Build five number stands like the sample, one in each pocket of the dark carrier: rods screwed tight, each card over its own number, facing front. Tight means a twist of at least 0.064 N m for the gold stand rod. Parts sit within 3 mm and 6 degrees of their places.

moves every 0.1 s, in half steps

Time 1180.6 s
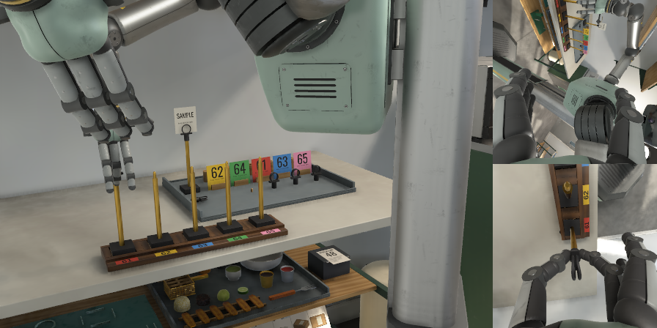C515 R423580524501600494539494408008t500486644i523578645m500512646r477577645e479478565 L467506381517547587492413549126t500576645i523426647m500426647r477426647e540452330

R503496501
R503496501
hold
R503496501
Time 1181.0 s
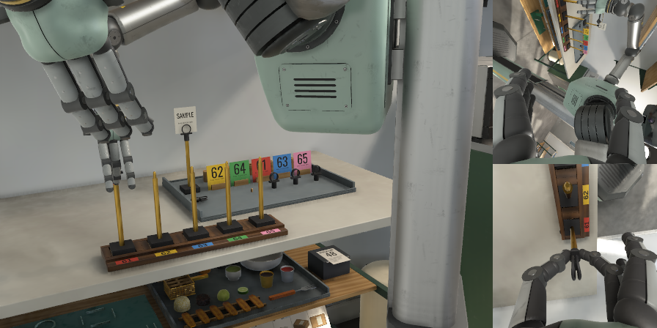C515 R423579524501600494539494408008t500486644i523578645m500512646r477577645e479477565 L467506381517547587492413549126t500576645i523426647m500426647r477426647e540452330

hold
R503498501
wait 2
Rt500503499m500494498
Rt500499500m500499500
Rm500501500
hold
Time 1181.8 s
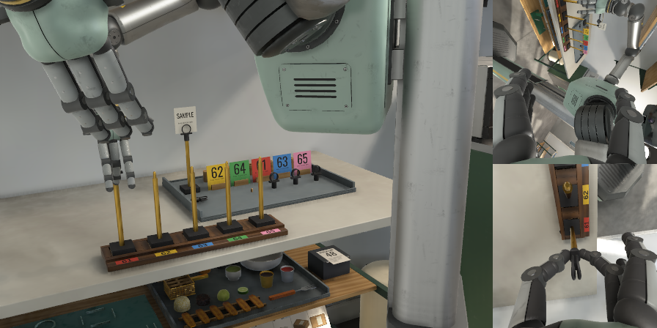C515 R423579524501600494539494408011t500485645i523578645m500513646r477577645e479477565 L467506381517547587492413549126t500576645i523426647m500426647r477426647e540452330

Rt500499500m500501500
Ri500502499m500501500r500502499
Rt500495500i500503499m500505500r500503499
Rt500492500i500513493m500508500r500514493
